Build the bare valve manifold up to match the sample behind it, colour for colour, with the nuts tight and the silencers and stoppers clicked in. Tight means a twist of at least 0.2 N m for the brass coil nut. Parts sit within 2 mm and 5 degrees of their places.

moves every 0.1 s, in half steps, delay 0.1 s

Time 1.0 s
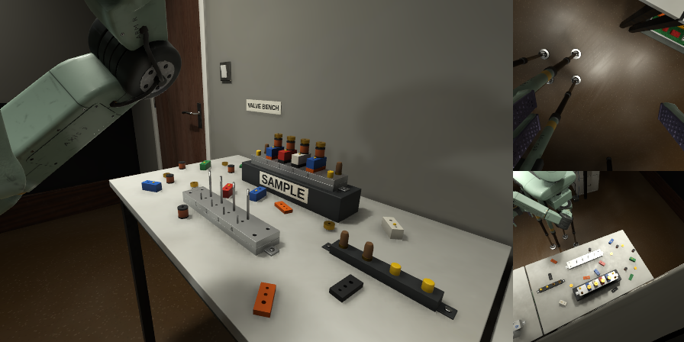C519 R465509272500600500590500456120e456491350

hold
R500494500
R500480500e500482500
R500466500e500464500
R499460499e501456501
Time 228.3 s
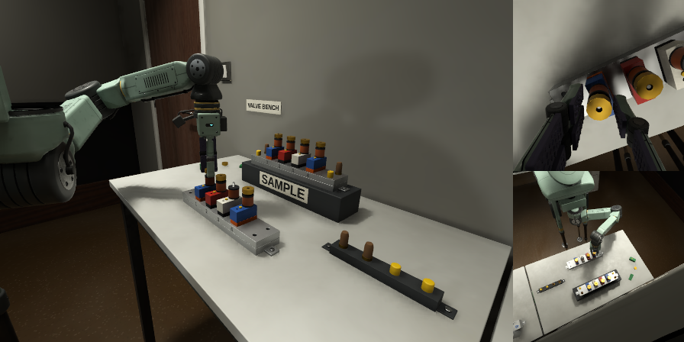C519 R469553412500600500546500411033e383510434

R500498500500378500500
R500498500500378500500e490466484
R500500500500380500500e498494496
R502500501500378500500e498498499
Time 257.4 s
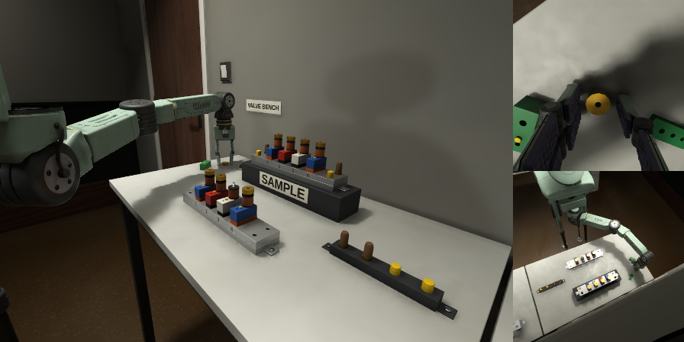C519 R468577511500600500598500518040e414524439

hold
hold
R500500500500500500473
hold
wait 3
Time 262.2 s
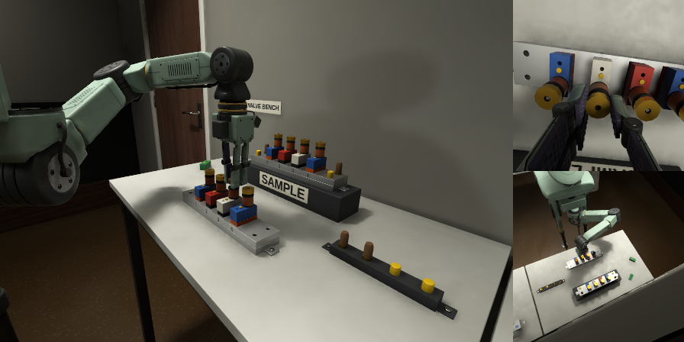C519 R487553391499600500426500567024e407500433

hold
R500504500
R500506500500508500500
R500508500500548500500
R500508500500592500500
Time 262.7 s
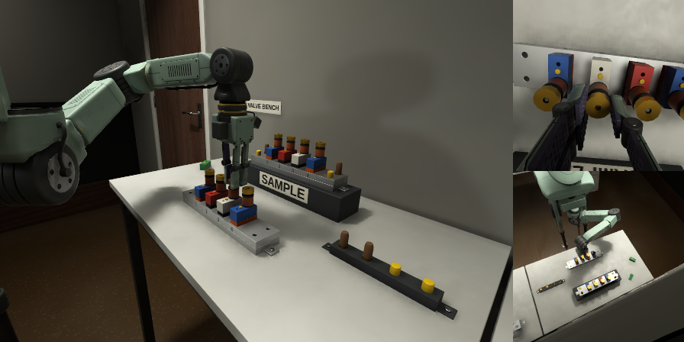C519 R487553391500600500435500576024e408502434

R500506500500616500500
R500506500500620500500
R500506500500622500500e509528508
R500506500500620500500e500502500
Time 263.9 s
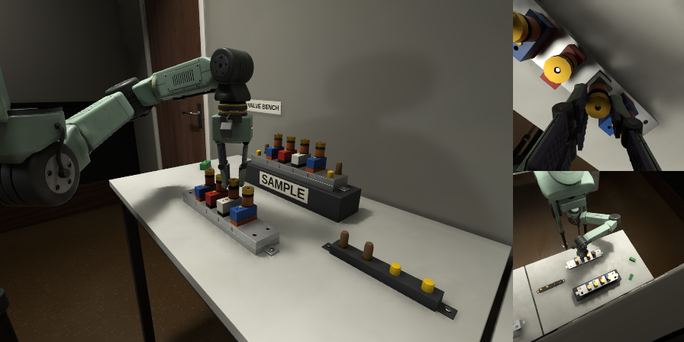C519 R487553391500600500595500470024e411510437

R502506501500620500500e496500502
R502506501500620500500e499504502
R500508503500620500500e500502500
R500506503500622500500e505522507
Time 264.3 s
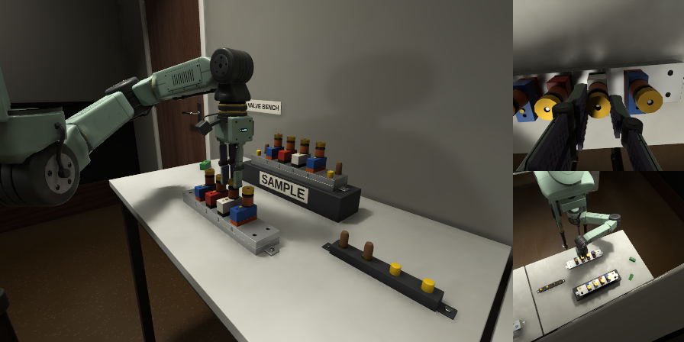C519 R487553391500600500540500408024e411510437

R500508503500622500500e503516505
R502508501500614500514e505514504
R502508501500572500509e500510503
R502506501
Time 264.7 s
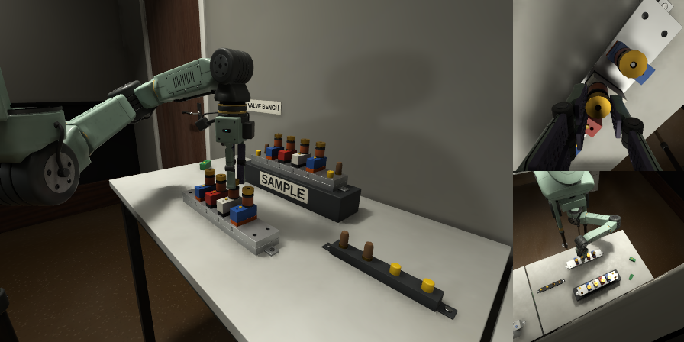C519 R487554391500600500467500406030e412513437

hold
R500498500500492500500
R500498500500452500500
R500496500500408500500
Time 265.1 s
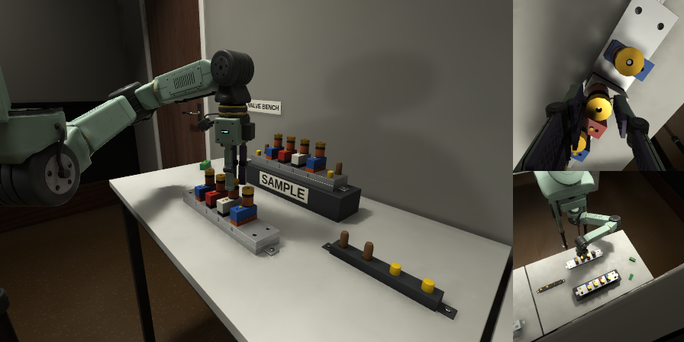C519 R487554392500600500478500402033e411512437

R499494502500384500500
R500498500500380500500
R500500500500378500500e486466489
R500500500500378500500e492480494
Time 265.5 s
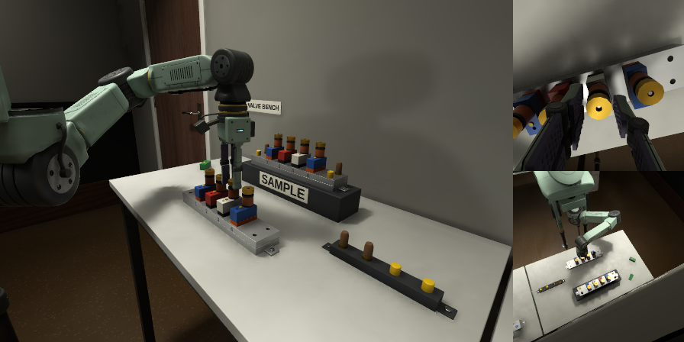C519 R487553391500600500559500419033e408502434

R500500500500378500500e497494497
R500500500500378500500e502506501
R500500500500380500500e502510504
R500500500500380500500e500500500
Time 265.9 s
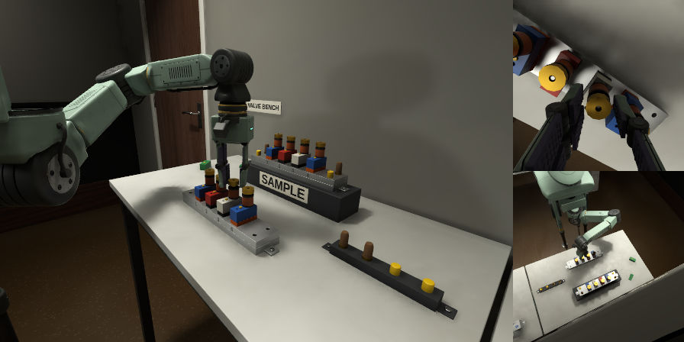C519 R487553391500600500600500496033e408502434

R500500500500380500500e500500500
R500500500500380500500e500500500
R500500500500380500500e500500500
R500500500500378500500e500500500
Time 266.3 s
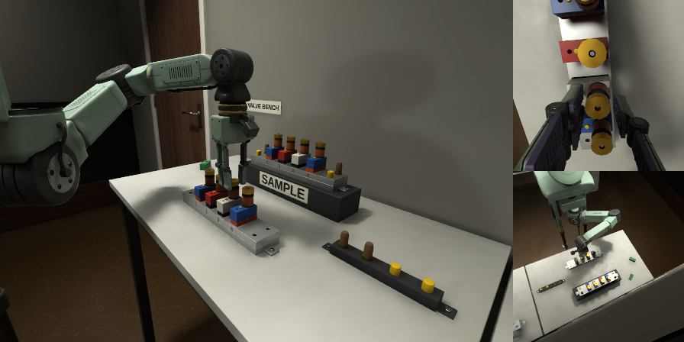C519 R487553391500600500568500574033e408502434

R500500500500378500500e501498498
R500500500500380500500e502502501
R500500500500380500500e500500500
R500500500500380500500e498496499
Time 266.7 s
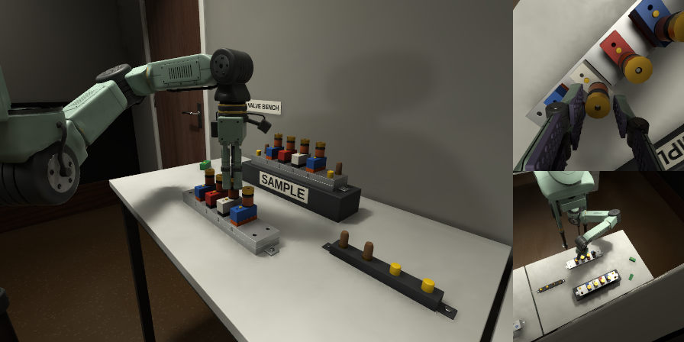C519 R487553391500600500485500599033e408502434

R500500500500380500500e500502500
R499500502500378500500e498498499
R499500502500380500500e500496497
R498500499500378500500e502504501
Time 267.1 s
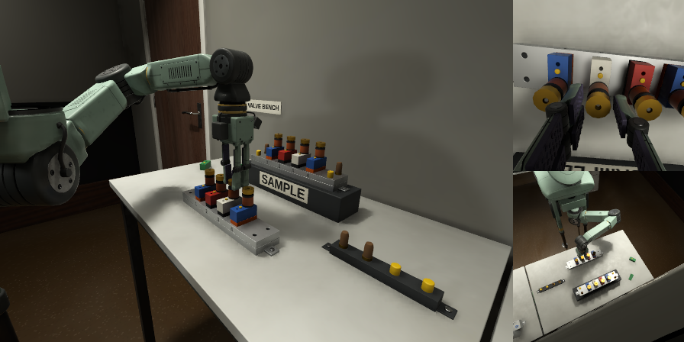C519 R487553392500600500414500552033e407501434

R498500499500380500500e503508503
R500500500499380502500e500500500
R502500501499378502500
R502502501500388500480e495484493
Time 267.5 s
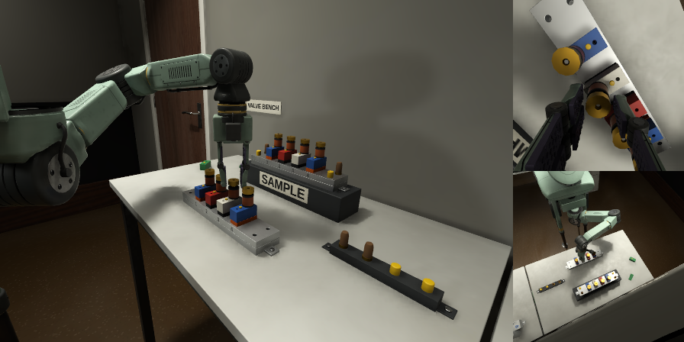C519 R487553392500600499406500467033e407500433

R500500500500430500500e502508504
R500500500500472500500
hold
hold
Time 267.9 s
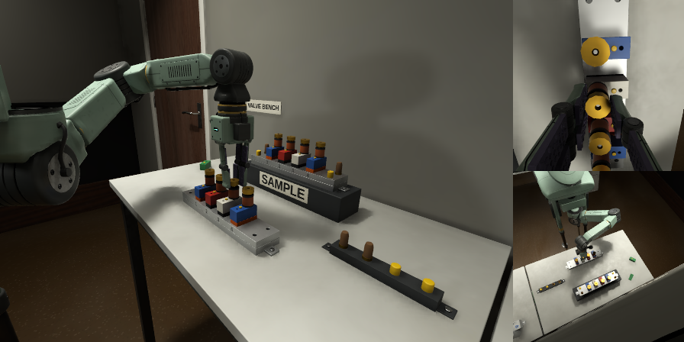C519 R486553392500600499421500438024e407500433

hold
hold
hold
R503500503500550500500
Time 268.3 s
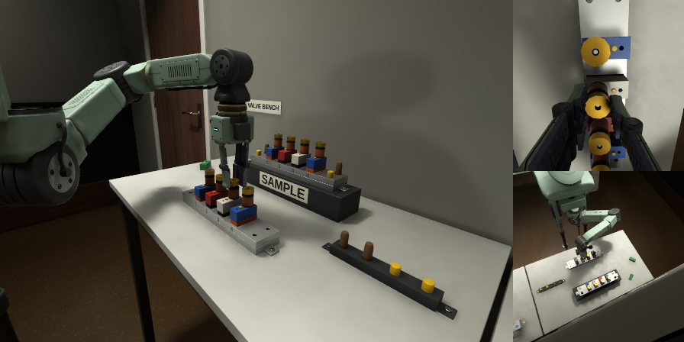C519 R486553392500600499421500438024e407500433

R503500503500598500500
R503500503498620499500e522562521
R503500500498622499500e515540513
R503500500498622499500e508522506
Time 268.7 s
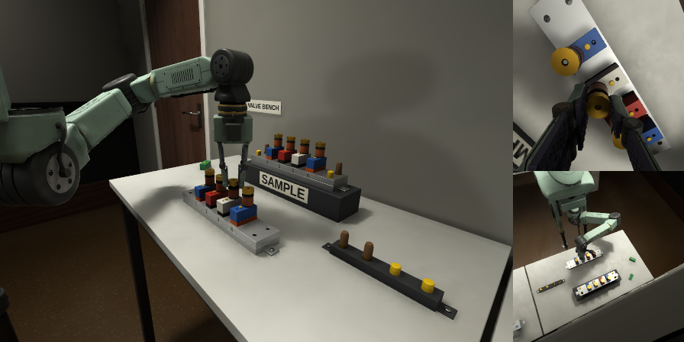C519 R487553392499600499400499510024e410510437

R503500500501624498500e499502502
R501500498501622498500e502506501
R500500500498620499500e497500500
R500498500498620499500e497500500
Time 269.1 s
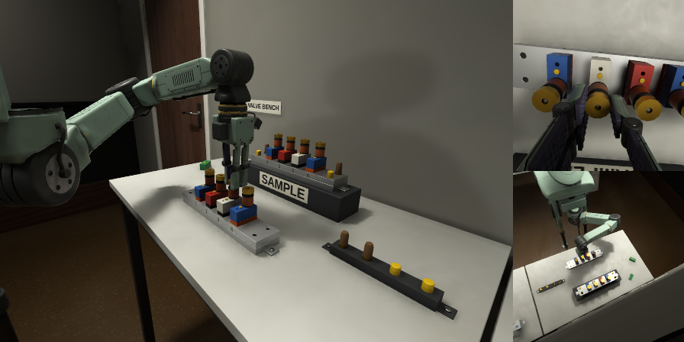C519 R487553391499600500445500584024e411510437

R498498499500620500500e499502502
R498498499500618500500e497498500
R498498499500622500500e502504501
R498498499500620500500e497498500
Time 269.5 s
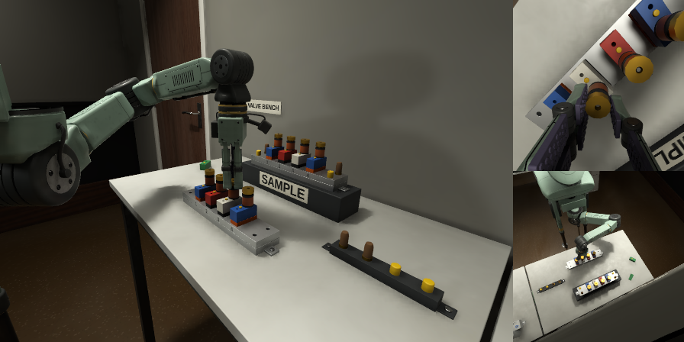C519 R487553391500600500528500596024e411510437

R497498500500622500500e500502500
R497498500500620500500e500502500
R497498500500622500500e498498499
R497498500500620500500e500500500
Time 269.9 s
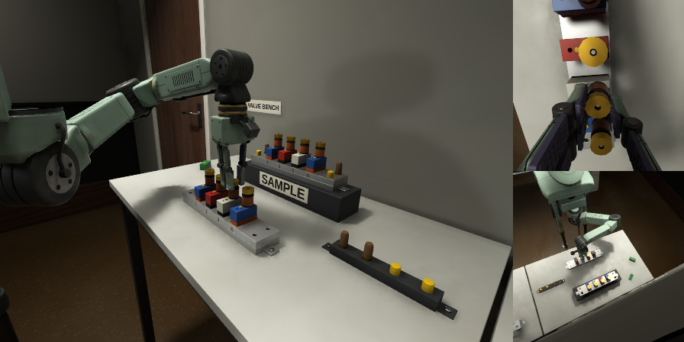C519 R487554391500600500592500539024e411511437

R499498502500620500500e498496499
R497498503500618500500e500502500
R497498503500622500500e498498499
R499498502500620500500e500498500
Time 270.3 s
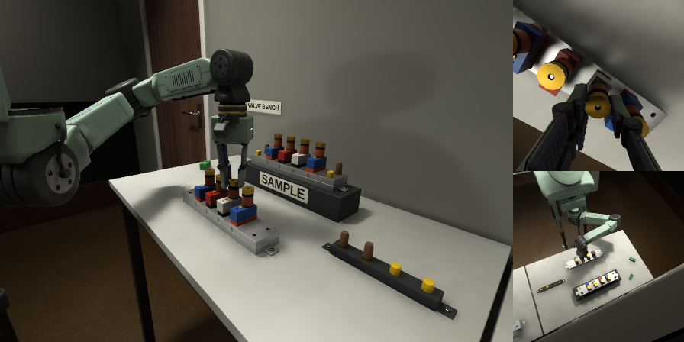C519 R487554391500600500589500454024e411511437

R500498503501618498500e502504501
R500498503501620498500e501498498
R500498503501620498500e502506501
R500498503500622500500
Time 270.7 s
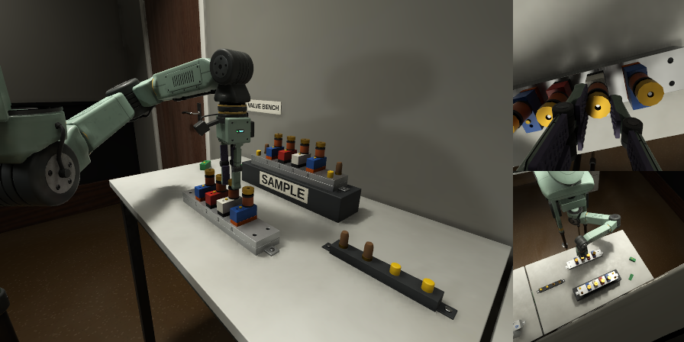C519 R486554391500600500523500403024e411511437

R500498503500614500514e505514504
R502498501501572498509e497490497
R502498501501526498500
hold
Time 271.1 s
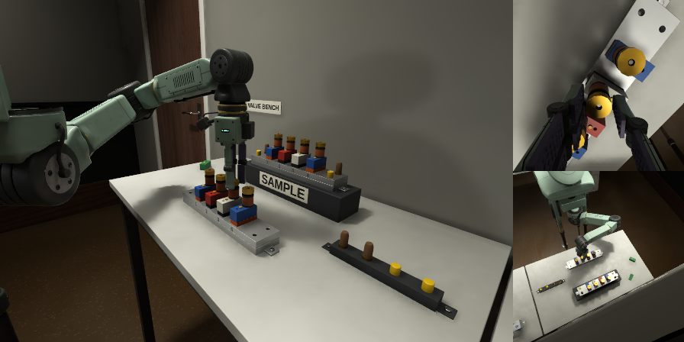C519 R487553391501600500469500405033e412512437

R499502502499492502500
R498500499500452500500
R498500499500406500500e482456487
R500500500500384500500
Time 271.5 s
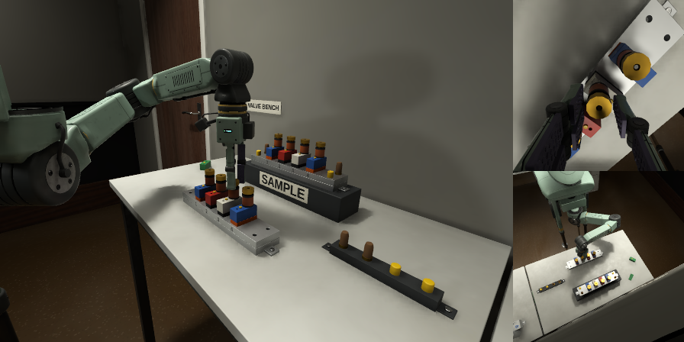C519 R487553391500600500503500400033e410508436

R500500500500380500500
R500500500500380500500e489474491
R500500500500380500500e499502502
R500500500498380499500e500502500
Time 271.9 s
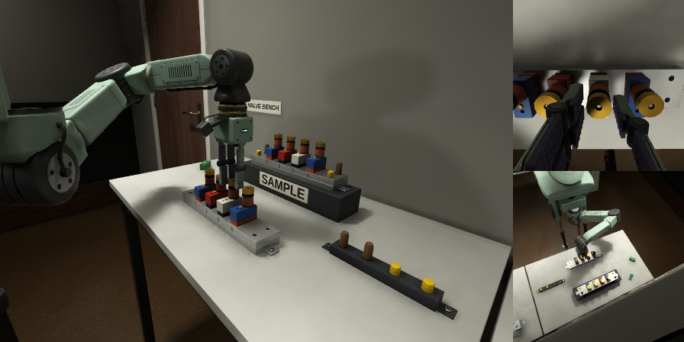C519 R486553391500600500579500439033e408502434

R501500498500380500500e498496499
R500500500500378500500e502504501
R500500500500378500500e498498499
R500500500500378500500e500500500
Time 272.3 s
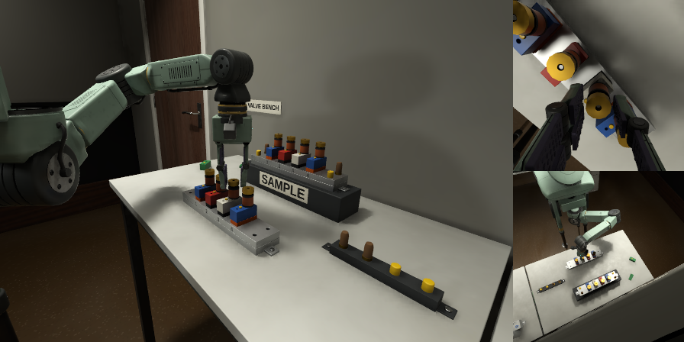C519 R487554391500600500598500521033e407502434

R500500500500378500500e500506503
R500500500500378500500e500504503
R500500500500380500500e502502501
R500498500500378500500e500500500
